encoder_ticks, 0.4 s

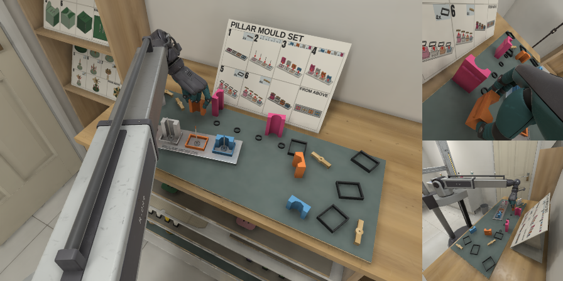R joints -46 85 305 -34 -101 113, 646 467 90, 0 0 -100, 36 -93 0, 51, tips 15 13 122, 23 79 123, 6 79 123, -8 28 66, -17 30 58. Torso joints 708. Base. Camera 158 -107 710, 46 49 -74, 70 -71 -3
1523,3016,305,1662,903,3337,51,15,13,122,23,79,123,6,79,123,-8,28,66,-17,30,58,708,0,0,2048

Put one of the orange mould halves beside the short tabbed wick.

1523,3019,304,1662,900,3335,36,16,31,119,23,68,122,6,68,121,-8,29,63,-17,31,57,708,0,0,2048
